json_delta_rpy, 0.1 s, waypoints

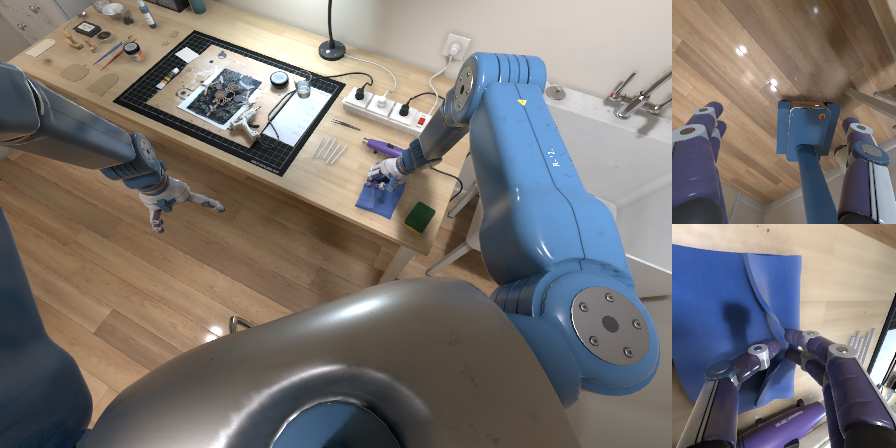R 581 -305 790, 29 36 -88, 56 68 47, 4, tips 0 -13 144, 12 9 146, -12 8 146. L 546 225 950, 0 0 -100, 0 -100 0, 126, tips 0 75 145, 12 -74 147, -12 -74 147. Camera 139 -19 1584, 39 -14 -91, -31 -95 1

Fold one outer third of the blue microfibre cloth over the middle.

{"right": {"position": {"x": -1.3, "y": -2.4, "z": 0.4}, "rotation": {"roll": 0.0, "pitch": 0.4, "yaw": 0.0}, "grip": 0.18, "thumb": {"thumb_x": 0.0, "thumb_y": -6.9, "thumb_z": 1.0}, "index": {"index_x": 0.0, "index_y": 10.1, "index_z": 0.5}, "middle": {"middle_x": 0.0, "middle_y": 11.3, "middle_z": 0.6}}, "left": {"position": {"x": -0.3, "y": -0.1, "z": 0.0}, "rotation": {"roll": 0.0, "pitch": -0.1, "yaw": 0.0}}}
